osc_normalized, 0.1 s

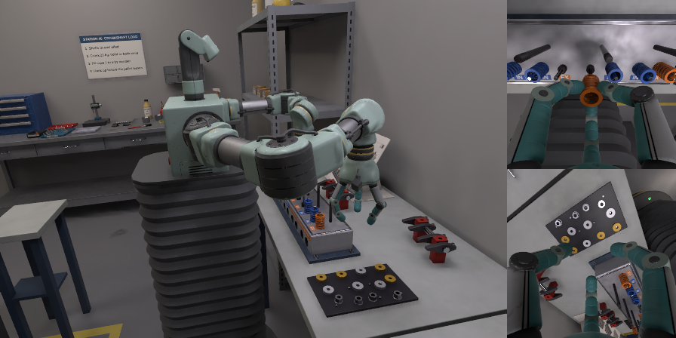R 390 -396 235, 0 0 -100, -50 87 0, 59, tips 0 -38 146, 32 19 146, -32 19 146. L 378 -30 187, 0 0 -100, 50 -87 0, 22, tips 0 18 145, 17 -10 145, -17 -10 146. Base. Camera 34 -1056 625, 15 93 -34, 98 -18 -6

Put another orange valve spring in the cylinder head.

[0.000, 0.000, 0.000, 0.000, 0.000, 0.000, 0.17, 0.000, 0.000, 0.000, 0.000, 0.000, 0.000, 0.000, 0.000, 0.000, 0.000, 0.001, -0.032, 0.000, 0.000, 0.000, 0.89, 0.000, 0.000, 0.000, 0.000, 0.000, 0.000, 0.000, 0.000, 0.000, 0.000, 0.000, 0.000]
